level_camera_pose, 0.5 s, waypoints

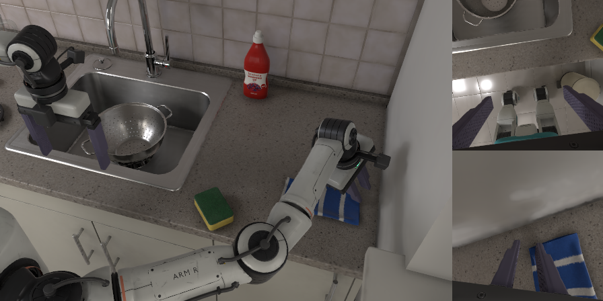R 320 818 637, 41 90 15, -61 39 -69, 28. L -324 644 602, 0 100 0, 95 0 -30, 128. Camera 1760, -1 73 69, 100 1 0
R580705409541590515439539431028 L419661401500600500595500470128

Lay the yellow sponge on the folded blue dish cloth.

R559695407532594510430531436088
